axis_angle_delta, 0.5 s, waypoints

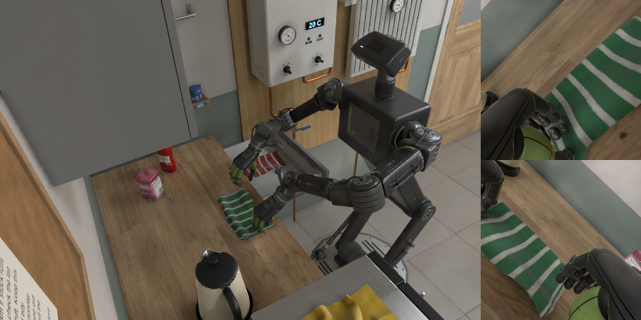R 512 -196 968, 20 6 -98, 94 26 21, 50, tips 15 15 125, 21 79 125, 4 79 125, -13 80 122, -28 82 109. L 541 17 928, 7 -1 -100, -99 16 -7, 17, tips 15 -30 124, 21 -62 125, 4 -62 126, -13 -62 122, -28 -64 109. Base. Camera 939 875 2002, -28 -73 -62, -90 43 -9

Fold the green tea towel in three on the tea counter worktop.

right position: 0.0 0.0 0.0; gripper: 5.0; thumb: 0.0 0.0 0.0; index: 0.0 0.0 0.0; middle: 0.0 0.0 0.0; ring: 0.0 0.0 0.0; little: 0.0 0.0 0.0
left position: -0.1 1.5 2.2; rotation: -0.25 -0.38 -0.89 1.2; gripper: 2.6; thumb: 0.0 0.5 0.0; index: 0.0 -0.5 0.0; middle: 0.0 -0.5 -0.1; ring: 0.0 -0.5 0.0; little: 0.0 -0.5 0.0
base: 0.0 0.0 0.0
